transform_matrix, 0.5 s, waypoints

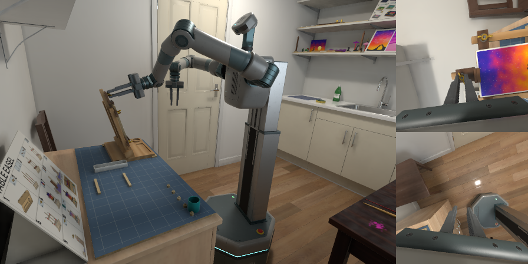R 394 -379 1015, 0 0 -100, -97 26 0, 30. L 804 -19 1141, 94 22 -28, -27 -7 -96, 14. Base. Camera 721 1193 1324, -30 -90 -31, -95 30 5
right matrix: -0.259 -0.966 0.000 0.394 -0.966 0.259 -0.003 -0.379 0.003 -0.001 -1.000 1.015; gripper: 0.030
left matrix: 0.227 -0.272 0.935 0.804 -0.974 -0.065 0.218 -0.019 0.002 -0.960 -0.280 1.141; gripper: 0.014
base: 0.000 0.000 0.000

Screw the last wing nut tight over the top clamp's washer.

right matrix: -0.259 -0.966 -0.001 0.394 -0.966 0.259 -0.003 -0.379 0.004 0.000 -1.000 1.015
left matrix: 0.227 -0.274 0.935 0.803 -0.974 -0.063 0.218 -0.019 -0.001 -0.960 -0.281 1.140; gripper: 0.038
